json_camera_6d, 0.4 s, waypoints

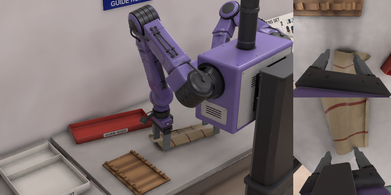R 275 125 1869, 2 89 46, -45 -40 80, 74. L 60 178 1776, 2 88 47, -45 -41 79, 74. Base. Camera 1815, -2 -89 -46
{"right": {"position": [0.275, 0.125, 1.869], "rotation": [-0.894, 0.222, -0.389, -0.447, -0.403, 0.799], "gripper": 0.074}, "left": {"position": [0.060, 0.178, 1.776], "rotation": [-0.892, 0.228, -0.390, -0.451, -0.410, 0.792], "gripper": 0.074}, "base": [0.000, 0.000, 0.000]}

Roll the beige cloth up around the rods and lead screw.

{"right": {"position": [0.276, 0.139, 1.877], "rotation": [-0.894, 0.222, -0.389, -0.447, -0.402, 0.799], "gripper": 0.070}, "left": {"position": [0.062, 0.192, 1.784], "rotation": [-0.892, 0.228, -0.391, -0.452, -0.410, 0.792], "gripper": 0.070}, "base": [0.000, 0.000, 0.000]}
